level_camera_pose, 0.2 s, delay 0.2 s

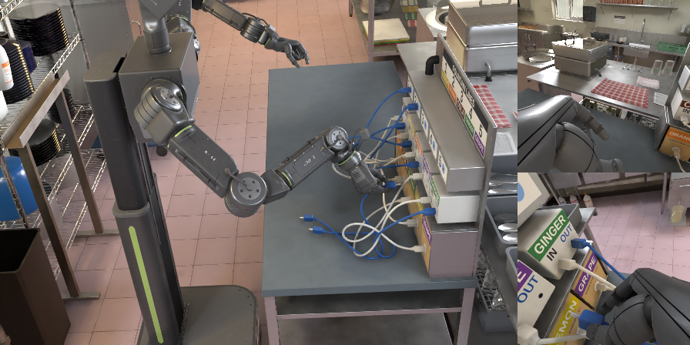R 264 978 1362, 73 59 34, 7 43 -90, 4, tips 14 27 104, 13 50 105, 6 37 53, -8 36 47, -18 35 43. L 73 845 1926, 44 71 -55, -78 -1 -62, 15, tips 13 -20 104, 13 -59 105, 5 -36 63, -8 -34 55, -18 -33 50. Base. Camera 1178, -5 55 83, 100 9 0
R566745591573559534507543410004t500500500i500500500m500500500r500500500l500500500 L518711731544571445422499438015t500500500i500500500m500500500r500500500l500500500 B500500500

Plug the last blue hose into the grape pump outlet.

R580745589576559529498546411000t501527488i506472486l501499501 L518711732544571445422499438014t501500500
